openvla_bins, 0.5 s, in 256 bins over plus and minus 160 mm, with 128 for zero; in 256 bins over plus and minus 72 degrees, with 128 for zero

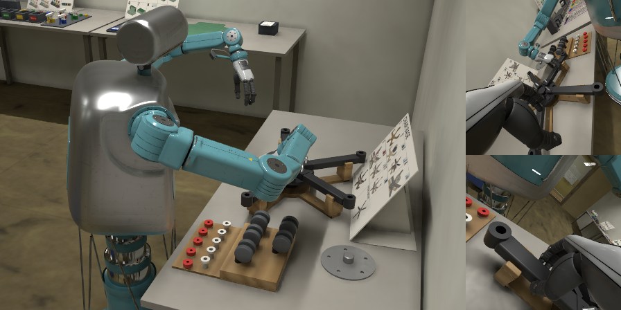R 103 98 1701, -4 89 46, -82 -29 49, 28, tips 14 24 124, 24 67 125, 5 67 125. L 38 -207 1933, -2 89 46, -51 -40 76, 55, tips 15 -12 125, 24 -82 126, 6 -82 126. Base. Camera 941, 2 -89 -46

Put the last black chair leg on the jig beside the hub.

128 129 128 128 128 128 108 126 101 135 129 145 131 128 145 132 128 128 128 128 128 128 146 128 128 128 128 128 128 128 128 128 128 128 128
